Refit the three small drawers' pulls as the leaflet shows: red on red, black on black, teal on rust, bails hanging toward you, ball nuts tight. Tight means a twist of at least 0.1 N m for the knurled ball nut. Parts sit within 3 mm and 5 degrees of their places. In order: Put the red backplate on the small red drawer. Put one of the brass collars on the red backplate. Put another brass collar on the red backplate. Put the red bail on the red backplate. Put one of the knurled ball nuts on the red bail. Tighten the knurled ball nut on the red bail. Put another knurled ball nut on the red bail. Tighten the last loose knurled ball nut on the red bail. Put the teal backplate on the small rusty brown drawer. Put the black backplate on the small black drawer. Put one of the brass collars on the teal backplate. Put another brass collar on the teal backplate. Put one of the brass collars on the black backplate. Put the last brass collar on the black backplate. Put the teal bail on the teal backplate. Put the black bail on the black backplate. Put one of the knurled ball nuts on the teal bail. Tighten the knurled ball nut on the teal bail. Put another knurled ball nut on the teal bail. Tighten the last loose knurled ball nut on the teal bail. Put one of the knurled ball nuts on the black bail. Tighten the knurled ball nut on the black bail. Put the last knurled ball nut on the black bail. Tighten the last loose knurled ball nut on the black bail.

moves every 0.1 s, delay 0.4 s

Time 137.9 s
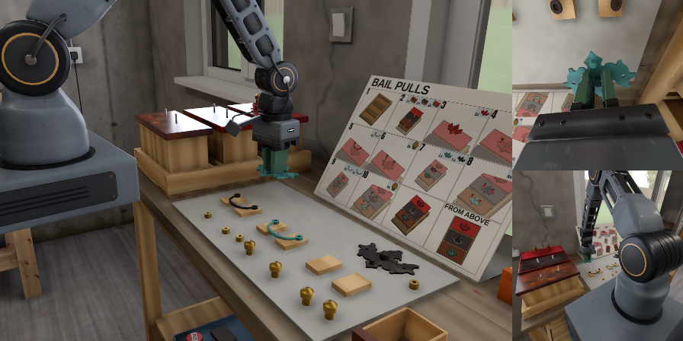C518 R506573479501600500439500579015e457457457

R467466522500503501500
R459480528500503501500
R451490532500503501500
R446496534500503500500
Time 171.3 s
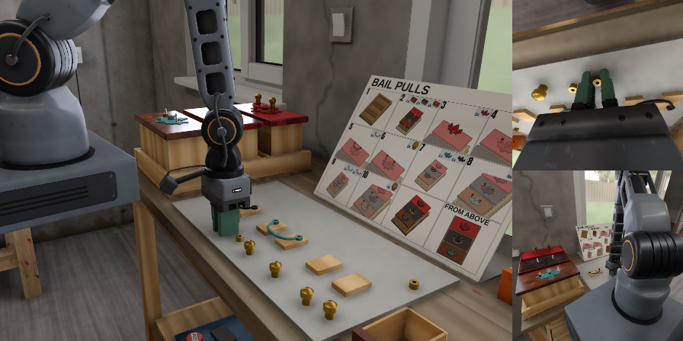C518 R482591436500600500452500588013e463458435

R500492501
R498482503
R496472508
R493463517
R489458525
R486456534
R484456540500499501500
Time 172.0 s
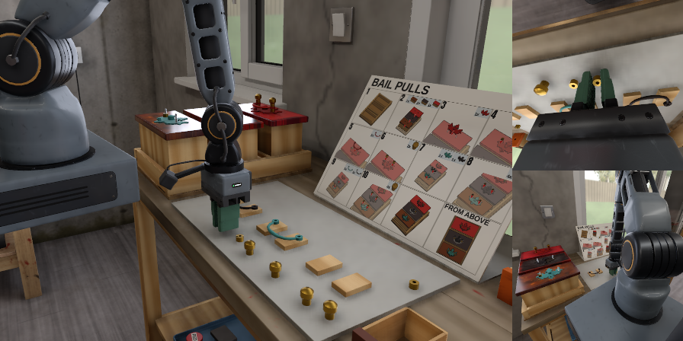C518 R482589436500600500452500588013e460455436

R482455543
R481455544
R480456544501499500500
R480458544
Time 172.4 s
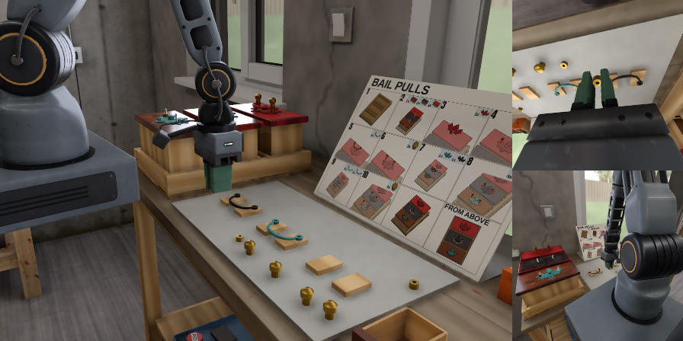C518 R478571446501600500452500588013e443443440

R478465546
R475473549
R474484554500499501500
R475492557
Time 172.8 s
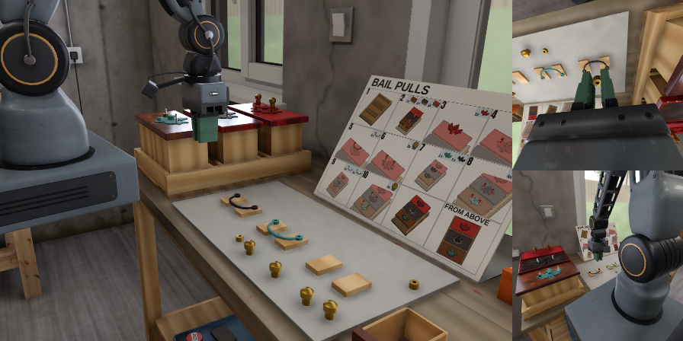C518 R470552464501600499450501587013e422436442

R475497556
R476500551
R480504541
R486509530501499501500
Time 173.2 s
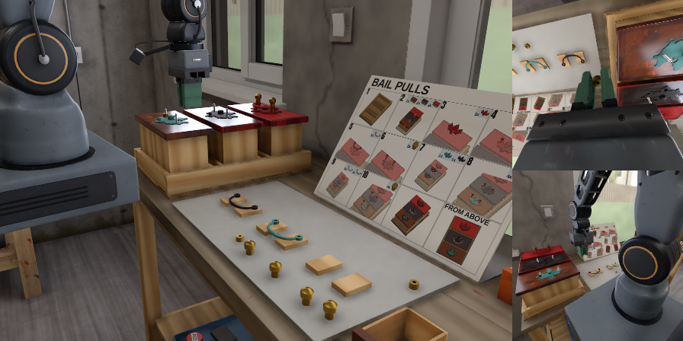C518 R462541481501600499450501587013e413434441

R492513518
R496514509
R499511504
R500507501
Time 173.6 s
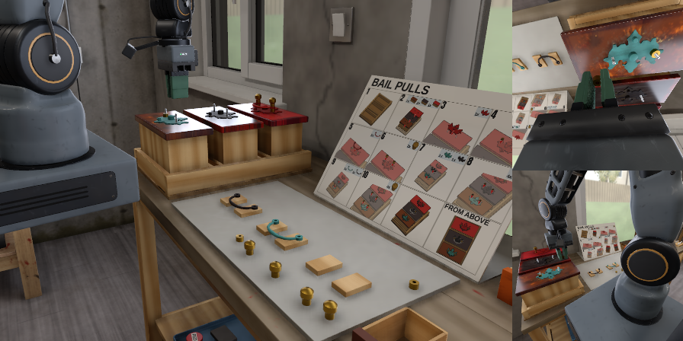C518 R451540505500600499449501586013e416436450

R501504500
R501503500
R501502500
hold
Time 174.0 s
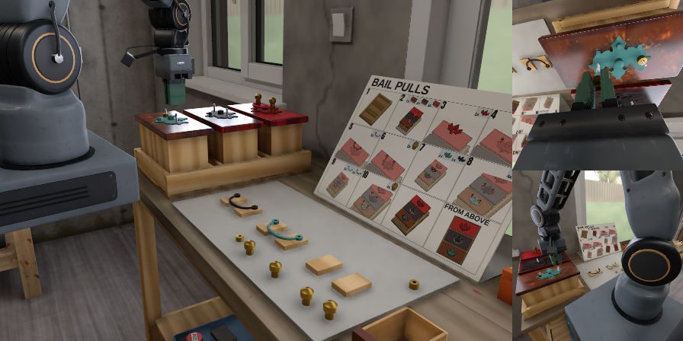C518 R449545510500600500449500586013e418438456

hold
R500500500
hold
hold
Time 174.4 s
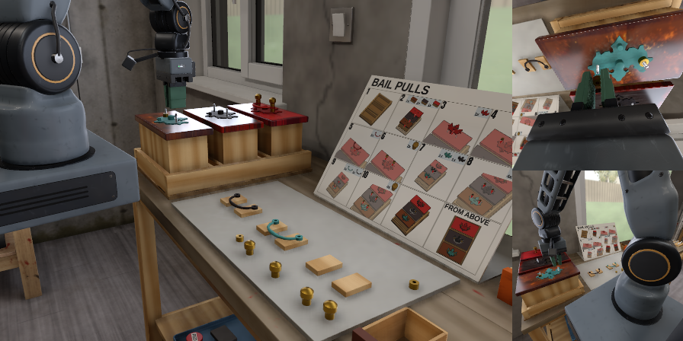C518 R449546510500600500449500586013e419438457

R500501500
R500503500
R500504500
R499505500
R499505500
R500505500
R501505500
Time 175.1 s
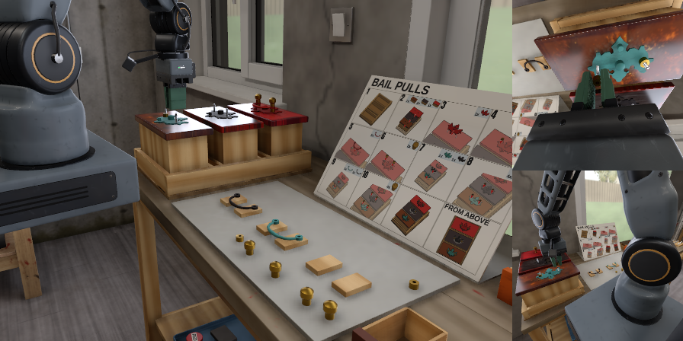C518 R449547510500600500449500586013e419438457

R500505500
R500505500
R500505500
R500505500
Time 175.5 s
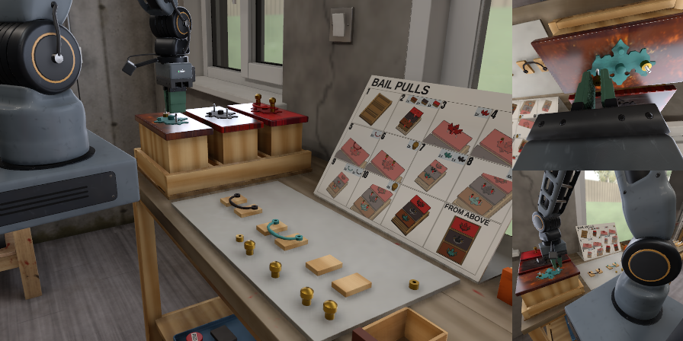C518 R449549510500600500449500586013e420439459

R500505500
R500505500
R500505500
R500505500
